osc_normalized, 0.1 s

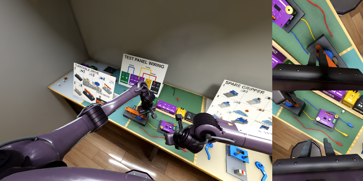R 368 -124 184, 35 12 -93, 32 -95 0, 34. L 517 27 84, 0 0 -100, -52 86 0, 7. Base. Camera 134 14 782, 65 14 -75, 20 -98 0

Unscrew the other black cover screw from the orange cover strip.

[0.000, 0.000, 0.000, 0.000, 0.000, 0.000, 0.39, -0.001, 0.002, 0.001, 0.000, 0.000, 0.039, 0.60, 0.000, 0.000, 0.000]
